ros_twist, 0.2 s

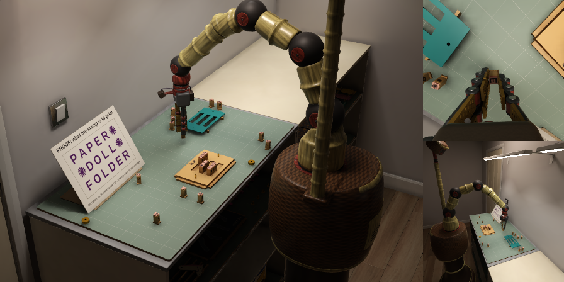R 654 -89 991, 0 0 -100, -69 72 0, 15. Base. Camera -510 1759 2228, 42 -75 -51, -87 -49 0

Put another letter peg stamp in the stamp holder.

twist: {linear: {x: -0.050, y: 0.042, z: 0.090}, angular: {x: -0.02, y: 0.02, z: 0.26}}
gripper: {position: 0.009}
cmd_vel: {linear: {x: 0.000, y: 0.000}, angular: {z: 0.00}}
